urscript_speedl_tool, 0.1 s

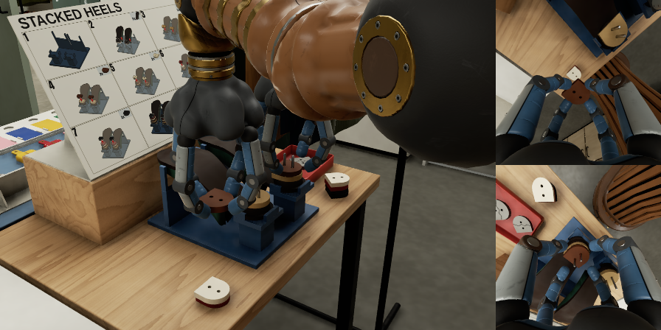R 75 395 845, 0 100 0, -59 0 -81, 64, tips 0 -42 179, 42 0 179, 0 42 179, -42 1 179. L -47 356 628, 0 100 0, 57 0 82, 44, tips 0 31 179, 31 0 179, 0 -32 180, -31 0 179. Camera 529, 0 44 90, 100 1 0

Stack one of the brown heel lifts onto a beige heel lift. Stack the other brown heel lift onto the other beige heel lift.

speedl(in_tool([-0.004, -0.007, -0.102, 0.00, 0.00, 0.00]), a=5) # right
rq_move(171) # right
set_thumb([0.000, 0.000, 0.000]) # right
set_index([0.000, 0.000, 0.000]) # right
set_middle([0.000, 0.000, 0.000]) # right
set_ring([0.000, 0.000, 0.000]) # right
speedl(in_tool([0.000, 0.000, 0.000, 0.00, 0.00, 0.00]), a=5) # left
rq_move(217) # left
set_thumb([0.000, 0.000, 0.000]) # left
set_index([0.000, 0.000, 0.000]) # left
set_middle([0.000, 0.000, 0.000]) # left
set_ring([0.000, 0.000, 0.000]) # left
